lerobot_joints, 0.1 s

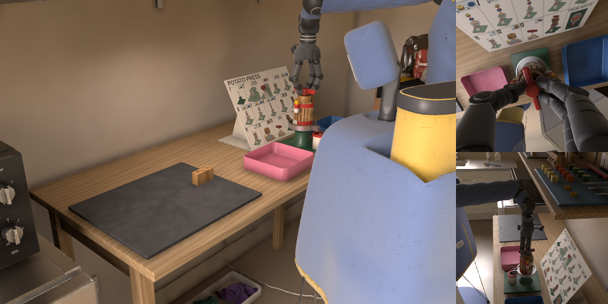R joints 153 30 -128 109 -75 49 -116, 648 -189 243, 0 0 -100, 6 -100 0, 19, tips 0 -22 176, 15 16 177, -15 22 178. Torso joints 396. Base. Camera -702 816 645, 83 -41 -37, -45 -90 0
{"j1.pos": 153.3, "j2.pos": 30.1, "j3.pos": -127.9, "j4.pos": 108.9, "j5.pos": -74.5, "j6.pos": 48.6, "j7.pos": -116.4, "grip.pos": 13, "thumb_x.pos": 0.0, "thumb_y.pos": -22.4, "thumb_z.pos": 175.6, "index_x.pos": 15.2, "index_y.pos": 16.4, "index_z.pos": 177.4, "middle_x.pos": -15.2, "middle_y.pos": 21.8, "middle_z.pos": 178.0, "t1.pos": 395.8, "forward.pos": 0.0, "left.pos": 0.0, "turn_left.pos": 0.0}

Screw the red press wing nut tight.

{"j1.pos": 153.0, "j2.pos": 30.3, "j3.pos": -127.1, "j4.pos": 108.9, "j5.pos": -75.2, "j6.pos": 48.5, "j7.pos": -111.0, "grip.pos": 3, "thumb_x.pos": 0.0, "thumb_y.pos": -15.8, "thumb_z.pos": 172.7, "index_x.pos": 15.2, "index_y.pos": 9.8, "index_z.pos": 175.3, "middle_x.pos": -15.2, "middle_y.pos": 14.6, "middle_z.pos": 176.0, "t1.pos": 395.8, "forward.pos": -0.1, "left.pos": 0.1, "turn_left.pos": 0.0}
